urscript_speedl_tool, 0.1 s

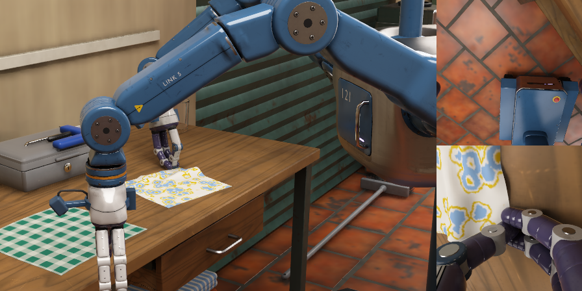R -107 552 1660, 23 94 -26, -60 34 72, 0, tips 0 0 143, 12 1 145, -12 3 145. L -160 497 964, 0 100 0, -22 0 98, 126, tips 0 75 145, 12 -74 147, -12 -74 147. Camera 567, 0 29 96, 100 -1 0

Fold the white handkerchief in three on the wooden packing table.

speedl(in_tool([0.028, -0.004, -0.063, -0.19, -0.03, -0.09]), a=5) # right
rq_move(255) # right
set_thumb([0.000, 0.000, 0.000]) # right
set_index([0.000, 0.000, 0.000]) # right
set_middle([0.000, 0.000, 0.000]) # right
speedl(in_tool([0.000, 0.000, 0.000, 0.00, 0.00, 0.00]), a=5) # left
rq_move(0) # left
set_thumb([0.000, 0.000, 0.000]) # left
set_index([0.000, 0.000, 0.000]) # left
set_middle([0.000, 0.000, 0.000]) # left
